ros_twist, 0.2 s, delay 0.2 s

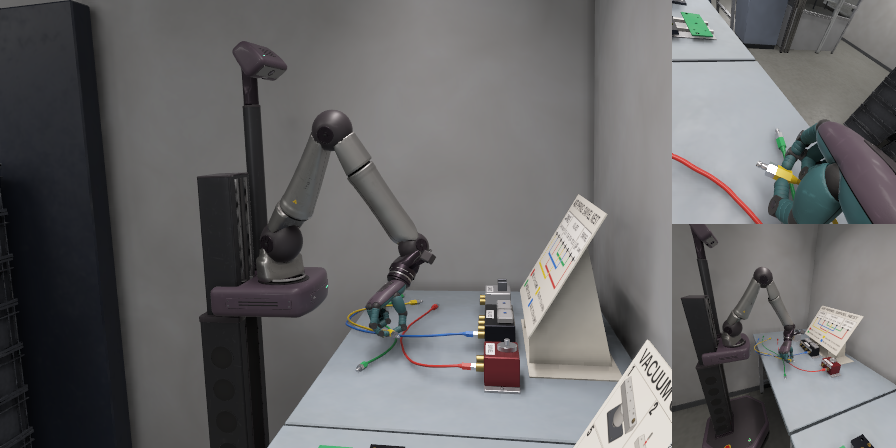R 378 -187 55, 17 -25 -95, -78 -63 3, 2, tips 18 33 107, 19 57 108, 7 45 63, -10 42 56, -22 41 51. Base. Camera 602 -1560 510, -24 96 -13, 97 23 -5

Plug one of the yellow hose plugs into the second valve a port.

twist: {linear: {x: 0.147, y: 0.178, z: 0.007}, angular: {x: -0.02, y: 0.02, z: 1.02}}
gripper: {position: 0.000}
thumb: {thumb_x: 0.000, thumb_y: 0.000, thumb_z: 0.000}
index: {index_x: 0.000, index_y: 0.000, index_z: 0.000}
middle: {middle_x: 0.000, middle_y: 0.000, middle_z: 0.000}
ring: {ring_x: 0.002, ring_y: 0.008, ring_z: -0.008}
little: {little_x: 0.000, little_y: 0.000, little_z: 0.000}
cmd_vel: {linear: {x: 0.000, y: 0.000}, angular: {z: 0.00}}
